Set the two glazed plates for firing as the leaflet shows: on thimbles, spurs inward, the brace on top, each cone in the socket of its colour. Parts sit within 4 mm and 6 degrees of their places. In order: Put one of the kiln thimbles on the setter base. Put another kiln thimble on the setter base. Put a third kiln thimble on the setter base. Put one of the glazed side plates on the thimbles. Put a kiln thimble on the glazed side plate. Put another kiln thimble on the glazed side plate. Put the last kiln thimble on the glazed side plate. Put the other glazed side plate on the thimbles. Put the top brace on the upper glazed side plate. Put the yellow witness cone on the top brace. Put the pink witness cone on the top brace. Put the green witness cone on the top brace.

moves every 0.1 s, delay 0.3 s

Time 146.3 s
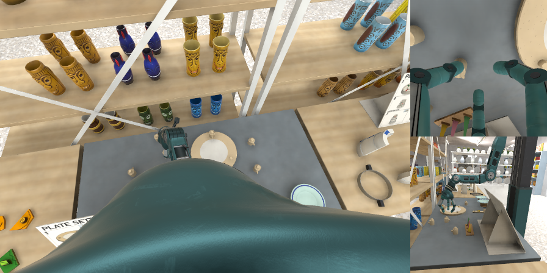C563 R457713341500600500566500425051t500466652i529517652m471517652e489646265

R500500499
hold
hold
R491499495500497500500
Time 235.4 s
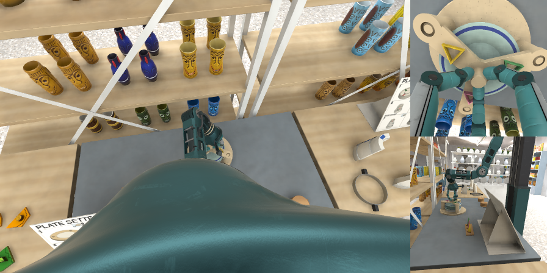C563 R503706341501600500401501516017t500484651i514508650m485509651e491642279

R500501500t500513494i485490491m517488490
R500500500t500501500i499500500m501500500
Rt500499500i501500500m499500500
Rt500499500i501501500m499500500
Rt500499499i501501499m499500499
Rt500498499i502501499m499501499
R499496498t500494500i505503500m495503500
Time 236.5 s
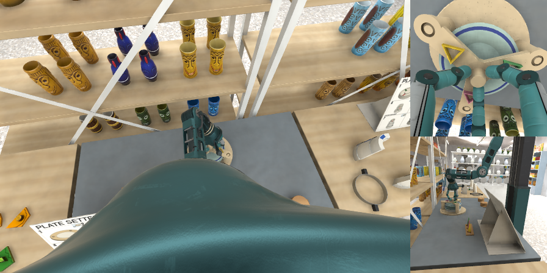C563 R502705341501600500401501516029t500477651i519511651m480512651e491642278

R445499488500489500500
R436500492500487501500
R433500489500485501500
R435500482500483502500
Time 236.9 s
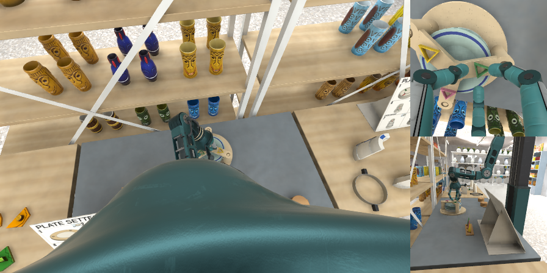C563 R490702334501600501400501506035t500474652i522513652m477513652e489644271

R437499477501481502500
R439499471502480503500t500499500
R441501465502480503500
R444502460502481504500
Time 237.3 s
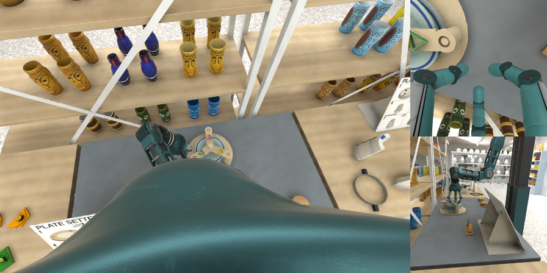C563 R463702327500600502401500483035t500474652i522513652m477513652e482644269

R446502457501481504500
R446501458500483502500
R444501462498486499500
R445504469497490497500
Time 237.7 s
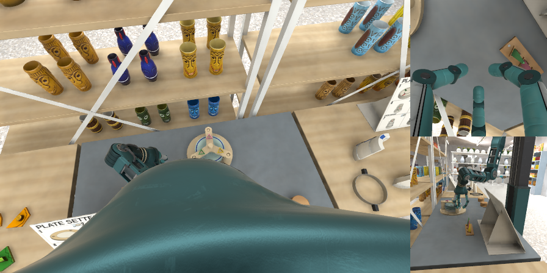C563 R438702312496600505410498456036t500473652i522513652m477513652e477644263

R448510478497493497500
R458515485497494498500
R471518489498496499500
R485515493499498499500
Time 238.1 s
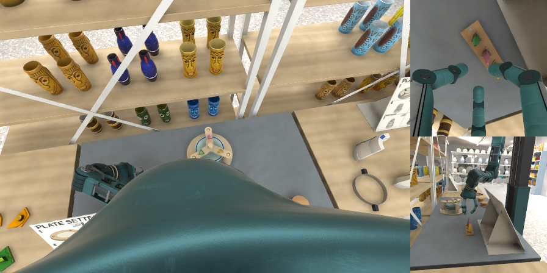C563 R415704297498600502420500440036t500473652i522513652m477513652e465641260

R495507497500499500500
R499501499
hold
hold
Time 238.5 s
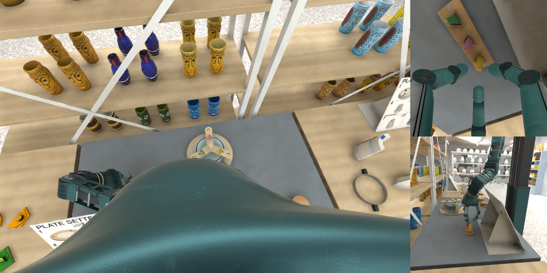C563 R405710293501600500423501436036t500473652i522513652m477513652e452634262

R500514499500499500500
R500527498500498500500
R500529499
R499523500
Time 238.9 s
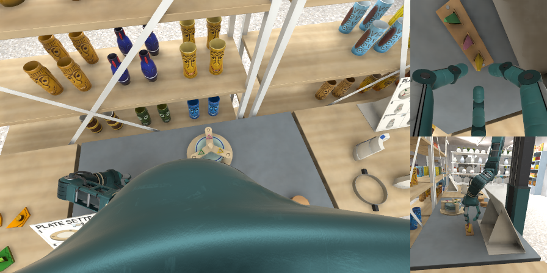C563 R404711293500600500423500436036t500473652i522513652m477513652e451634262

R500513500
hold
R501501500
R501500500
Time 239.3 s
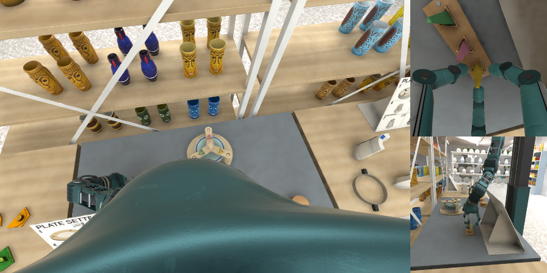C563 R405722292501600500424500435036t500473652i522513652m477513652e445630263

Rt500502500i498499500m502499500
Rt500505500i496498500m503498500
Ri496498500m504498500
Rt500505500i496498500m504498500
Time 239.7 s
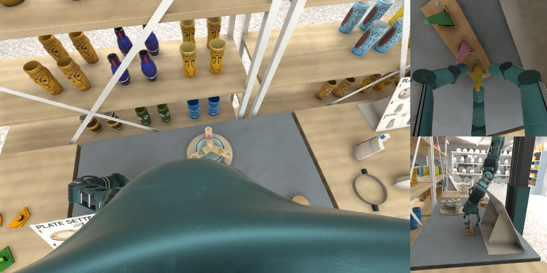C563 R404722292500600500424500435036t500473652i522513652m477513652e444629264

Rt500505500i496497500m504498500
Rt500504500i496497500m504498500
Rt500505500i496497500m504498500
Rt500505500i495497500m504498500
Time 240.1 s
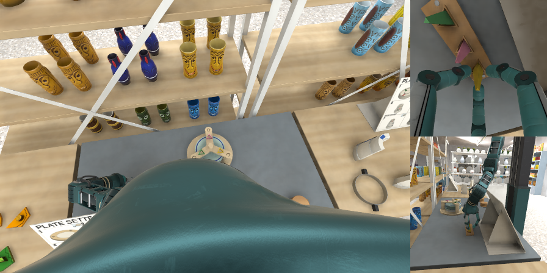C563 R405722292500600500424500435025t500479652i518510653m482511652e444629264

Rt500505500i495497500m504498500
Rt500505500i495497500m504498500
Rt500505500i495497500m504498500
Rt500505500i495497500m504498500
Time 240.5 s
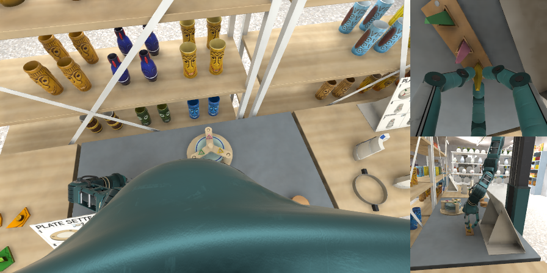C563 R405722292500600500424500435013t500486652i512507653m486508652e444629264

Rt500505500i495497499m504498500
Rt500503498i495497497m504498498
Rt500506495i491495493m509495494
Rt500510493i486492490m514492491
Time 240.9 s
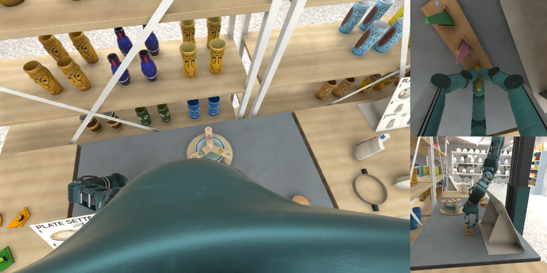C563 R404722292500600500424500435004t500491653i508505654m489506653e444629264

R500498500
R500488500
R501477500500500501500
R502465501500499502500
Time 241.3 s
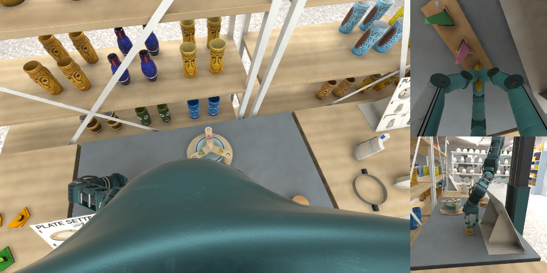C563 R405722292500600500424500435002t500491651i507504652m490506652e444629264

R505457502501498502500
R510453504503496504500
R515453507504495507500
R525457510505494508500
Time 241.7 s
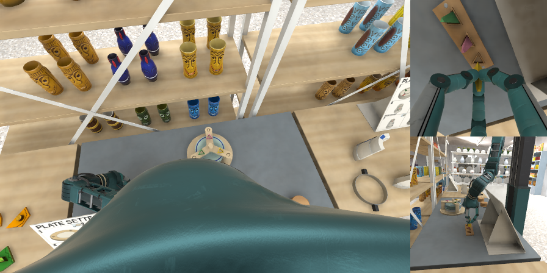C563 R405711293498600501425499434002t500491651i507504652m490506652e452635261

R540465515506494506500
R553476520506496503500
R559488523503500499500
R561496525499504495500
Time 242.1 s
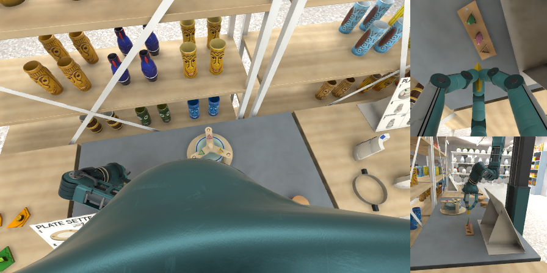C563 R413692296488599507431497428002t500491651i507504652m490506652e467642258

R560499525497507493500
R561500525495509493500
R562501524494509494500
R563502524494508495500
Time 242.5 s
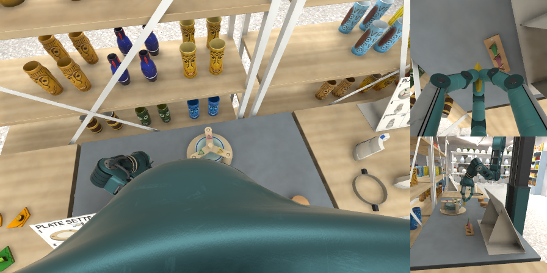C563 R437687306491599509429499429002t500492651i507504652m490506652e483646255

R563501525496506496500
R562500525498504497500
R561501524500503498500
R561501524
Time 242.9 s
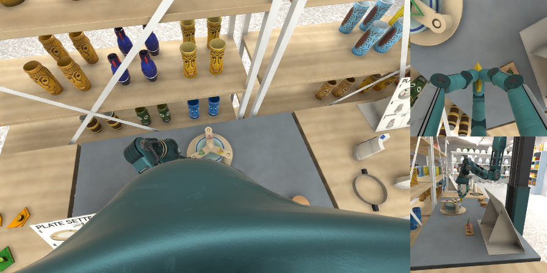C563 R464687316498600500421499438002t500491651i507504652m490506652e489647254

R561501524501501499500
R559500523501501499500
R554500521
R545500518501501499500
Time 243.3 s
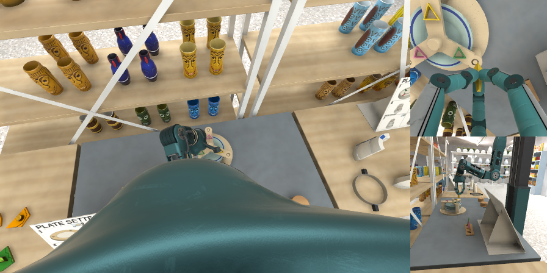C563 R489688326499600499419499441002t500491651i507504652m490506652e492647255

R535500515
R523500510
R511500505
Ri488493492m513492491
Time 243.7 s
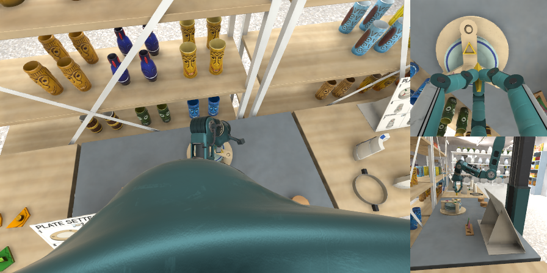C563 R510688334499600499418499442002t500491651i507504652m490506652e494647260

hold
hold
hold
R500507500499500501500
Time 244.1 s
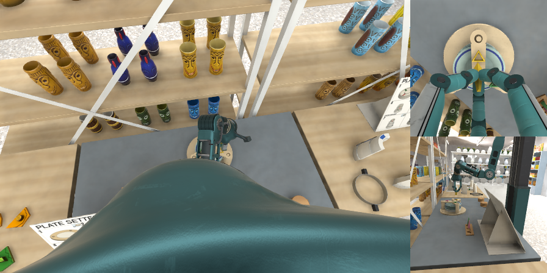C563 R515688336500600500418500442002t500491651i507504652m490506652e496646262

R500515500498500503500
R500519500
R500519500
R500517500
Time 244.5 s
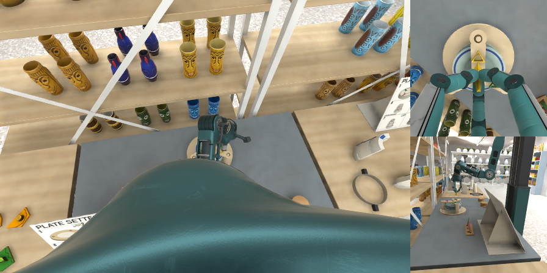C563 R515690336499600499418499442002t500492651i507504652m490506652e496646262

R500515500t500509496m513491492
R500512500m513491492
R500509500i488493493m513491492
R500505500m513491491
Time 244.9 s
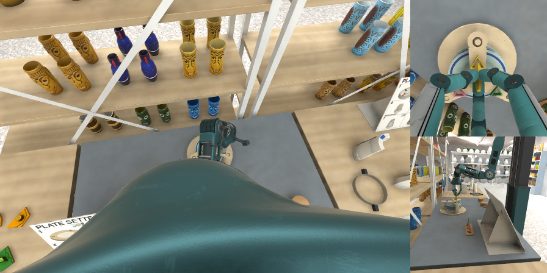C563 R515697336497600498418497442002t500492651i507504652m490506652e496646262

Rm513491491
Rm513491491
Rm513491491
Rt500507496i491494494m510493494
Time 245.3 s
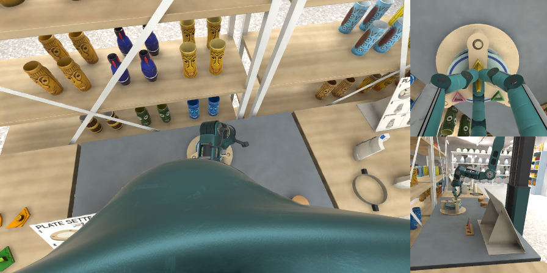C563 R515701336498600498418497442002t500492652i507504652m490506652e496646262

R500500500t500502499i497498498m503498498
Rt500499500i501500500m499500500
Rt500499500i501501500
Rt500498500i501501500m499501500
Rt500498500i502501500m498501500
R500498500t500494500i506504500m495503500
R500488499t500489500i511506500m490506500
R498478498t500487500i512507500m489506500
R487474495m493504500
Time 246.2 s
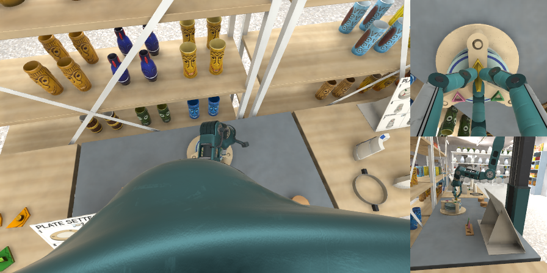C563 R515700336497600498418497442008t500488652i509505652m488507652e496646261

R473476493
R455484494
R442493497500499499500
R435498497
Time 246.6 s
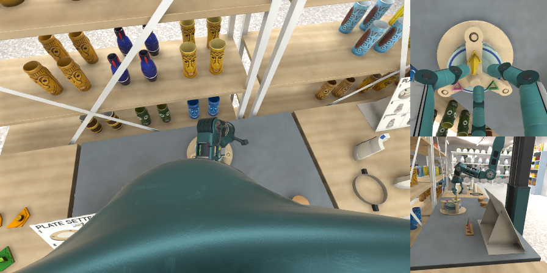C563 R511692335498600499418497442034t500475652i521512652m477513652e495646261

R434498495501499499500
R435498490501498500500
R436500485500498500500
R437500480
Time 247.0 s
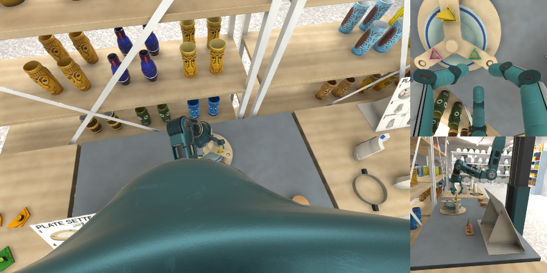C563 R487688333499600499419499442035t500474652i522513652m477513652e492646261

R438500476500498501500
R440500471501496502500
R444500466503495503500
R449503461504494505500
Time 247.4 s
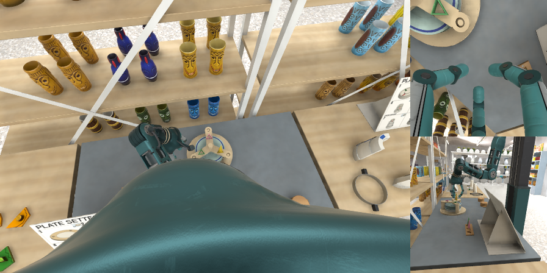C563 R460688325501600500420501440035t500474652i522513652m477513652e484646263

R453508458503494506500
R456520460500497503500
R460531465496501499500
R465536476495503497500
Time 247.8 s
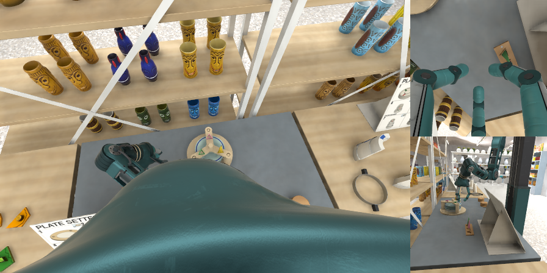C563 R437689310496600506425501434035t500474652i522513652m477513652e479645259

R470536485496503497500
R477531491497502498500
R484524494498502499500
R492513496
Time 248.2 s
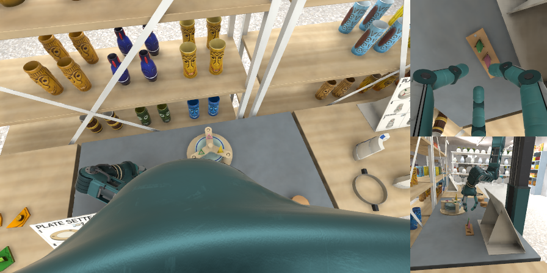C563 R421701298498600502424500435036t500474652i522513652m477513652e471643258

hold
R500500500
hold
R500502500
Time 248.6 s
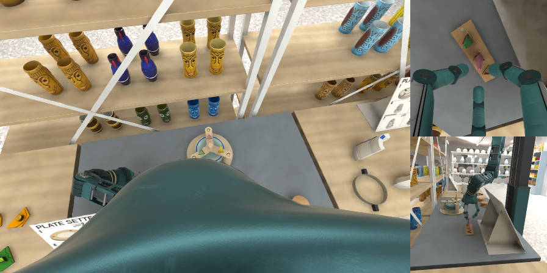C563 R415710295500600500423501437036t500474652i522513652m477513652e462640260

R500514500500498500500
R501525500499497500500
R501528500
R501523500
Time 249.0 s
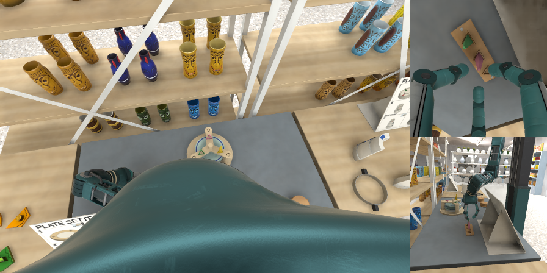C563 R415711295500600500423500436036t500474652i522513652m477513652e462640260

R501513500
R500504500
hold
hold
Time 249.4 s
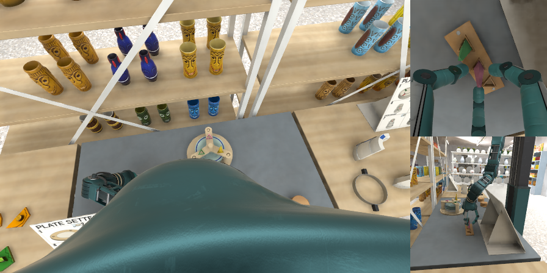C563 R416722295500600499424500434036t500474652i522513652m477513652e459639261

Rt500502500i498499500m501499500
Rt500504500i496498500m503498500
Rt500504500
Rt500504500i496498500m503498500
Rt500504500i496498500m503498500
Rt500504500i496498500m503498500
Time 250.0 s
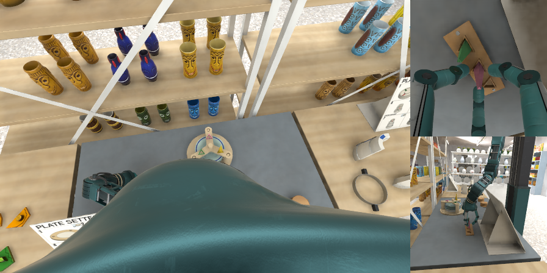C563 R416722295500600499424500434032t500476652i521512652m478513652e459638262

Rt500504500i496498500m503498500
Rt500504500i496498500m503498500
Rt500504500i496498500m503498500
Rt500504500i496497500m503498500
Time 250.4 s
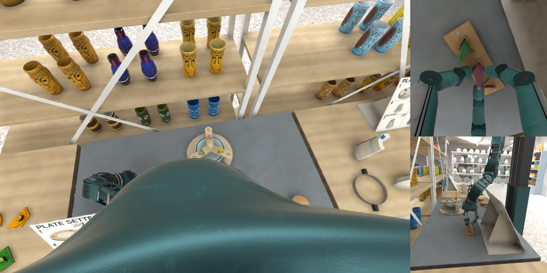C563 R416722295500600499424500434022t500481652i516509652m482510652e459638262

Rt500504500i496497500m503498500
Rt500504500i495497500m504498500
Rt500504501i495497500
Rt500504500i495497499m504498500
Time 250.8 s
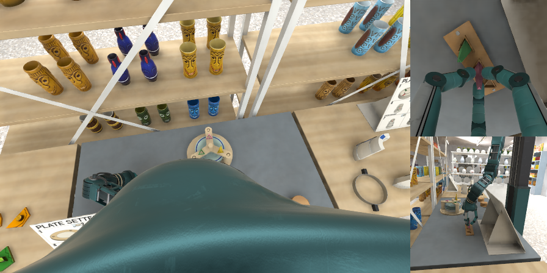C563 R416722295500600499424500434013t500487652i512507653m485508652e459638262

R500499500t500500499i499500499m504498500
R500490500500499500500t500504498i494497497m505497498
R500480500t500508496i489494493m509495494
R501469501501498500500
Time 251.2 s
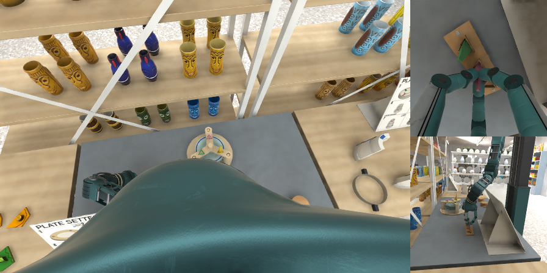C563 R416722295500600499424500434004t500491653i508504653m488507653e459638262

R503462503501496500500t500508496i488493493m510494494
R506453506501493502500t500509495i487493492m511494493
R511449511502491504500t500510494i486492491m512493492
R519453521503491502500
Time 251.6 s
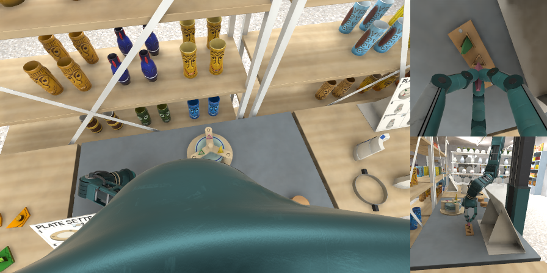C563 R416714295500600500426500433002t500492652i507504652m490506652e462640260

R526462531502492500500t500510495m512493493
R532477541499495497500
R535490547497497496500
R536497549498496497500
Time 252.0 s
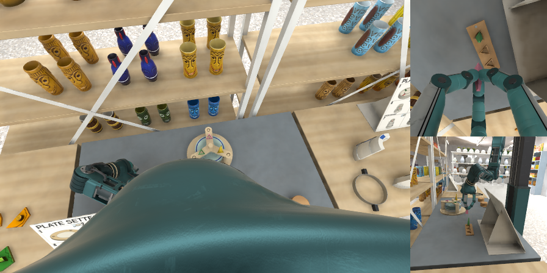C563 R420694300496600503434499425002t500492652i506504652m490506651e470643259

R536500547500494499500
R533500541501495499500
R529499535501496499500
R521499528501497500500
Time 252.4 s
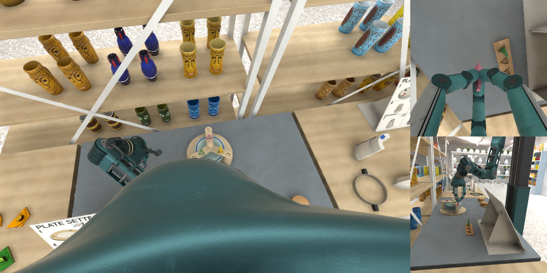C563 R434688318499600499439499421002t500492652i506504652m490506652e474643264

R515501521501498500500t500508496i489493493m510494494
R508501512t500507496i490494494m509495495
Ri491494494m508495495
hold
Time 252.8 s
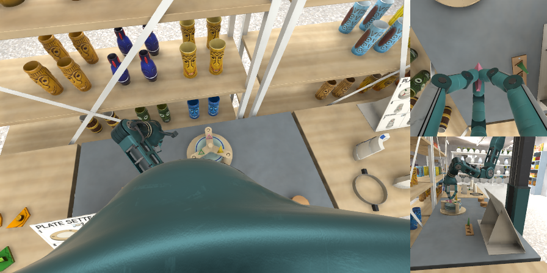C563 R446687334500600499444499417002t500492652i506504652m490506652e477643269

hold
hold
hold
R499500500
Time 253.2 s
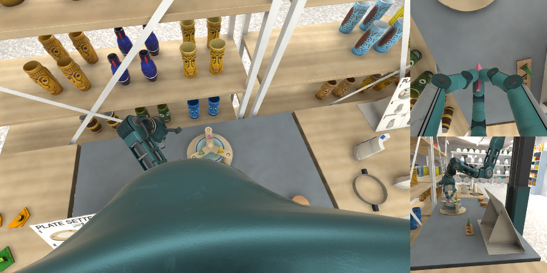C563 R448688337500600500445500417002t500492652i506504652m490506652e478643270

hold
hold
hold
B499500504
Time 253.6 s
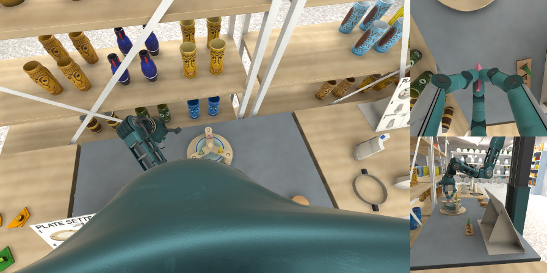C563 R448688337500600500445500417002t500492652i506504652m490506652e478643270

B494500515
B488500532
R499499497 B482499549
B477499561
B474498568
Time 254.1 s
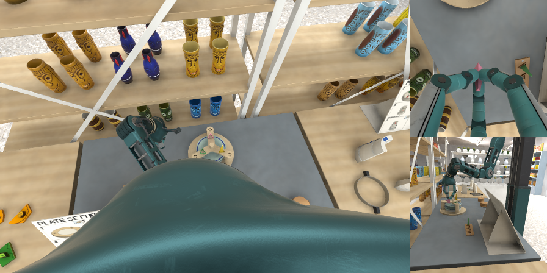C563 R448688336500600500445500417002t500492652i506504652m490506652e478643270

B473498570
R500500500 B474498568
B476499561
B480499551
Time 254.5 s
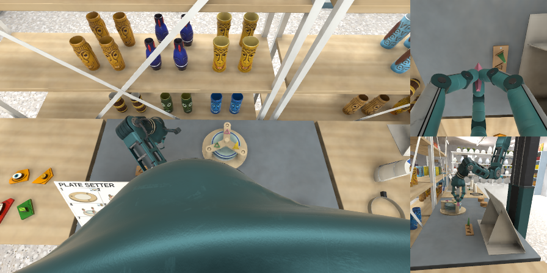C563 R448687337500600500445500417002t500492652i506504652m490506652e479643273

R501500501 B486499537
R501500502 B492500521
B497500504
R501501503 B498500491
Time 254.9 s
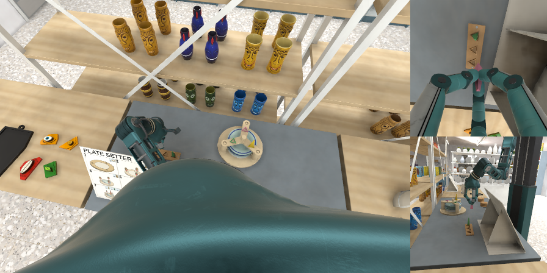C563 R448687337500600500445500417002t500492652i506504652m490506652e478643272

B496500480
R501500500 B493500471
R502499498 B491500462
B489500453
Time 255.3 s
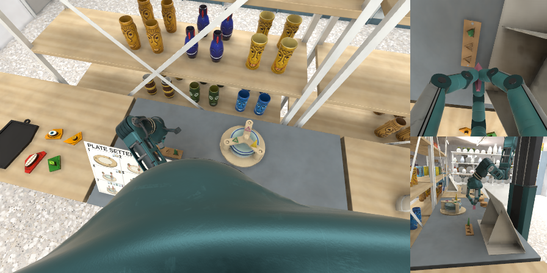C563 R448688336500600500445500417002t500492652i506504652m490506652e477643270

B487501445
B485501438
B484501432
R501500500 B482501427
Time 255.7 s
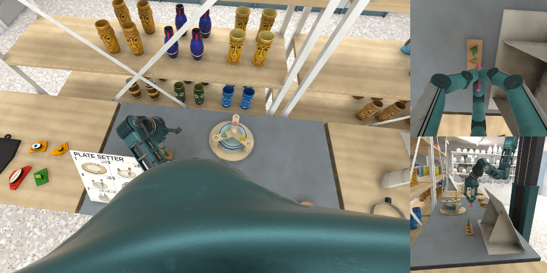C563 R448687337500600500445500417002t500492652i506504652m490506652e477643271

B481501422
B480501419
B480501417
B480502416
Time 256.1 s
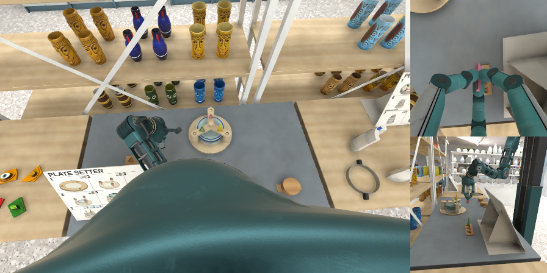C563 R449688337500600500445500417002t500492652i506504652m490506652e476643270

B480502416
B480502418
B481501421
B482501426
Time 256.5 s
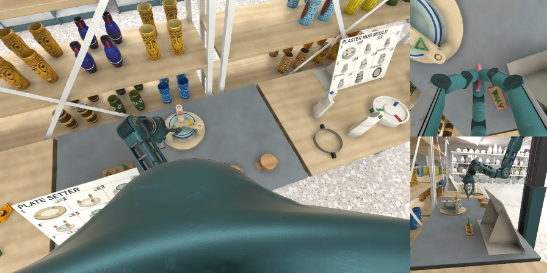C563 R448688337500600500445500417002t500492652i506504652m490506652e476643271

B483501430
B484501436
B486501444
R499500500 B488501452
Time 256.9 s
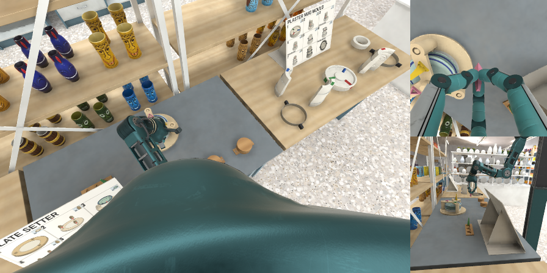C563 R448688337500600500445500417002t500492652i506504652m489506652e476643271

B490501460
B493501470
R499500501 B495500480
B497500489
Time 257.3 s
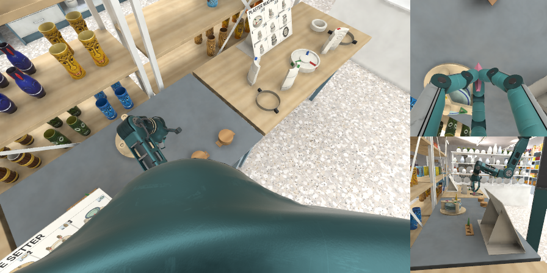C563 R448688337500600500445500417002t500492652i506504652m489506652e477643271

R498500500 B501500499
B509500512
B518501527
B528501540
